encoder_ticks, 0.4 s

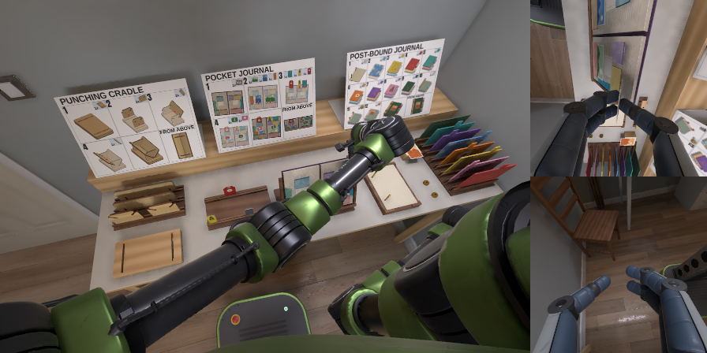R joints 66 -5 115 128 80 5, 59 -604 998, -71 -1 -71, 3 100 -4, 21, tips 0 -20 145, 12 18 147, -12 18 146. L joints -61 53 50 -39 -78 -114, 498 -375 1077, 10 -8 -99, 99 6 10, 0, tips 0 8 145, 12 -6 147, -12 -7 146. Torso joints 712. Base. Camera 100 -16 1704, 52 -9 -85, -18 -98 0
2800,1986,3354,3508,2957,2100,21,0,-20,145,12,18,147,-12,18,146,1356,2647,2611,1604,1166,753,0,0,8,145,12,-6,147,-12,-7,146,712,0,0,2048

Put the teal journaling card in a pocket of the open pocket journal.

2800,1986,3353,3508,2957,2100,21,0,-20,146,12,19,147,-12,19,146,1360,2647,2596,1599,1183,761,0,0,4,143,12,-2,145,-12,-3,144,712,0,0,2048
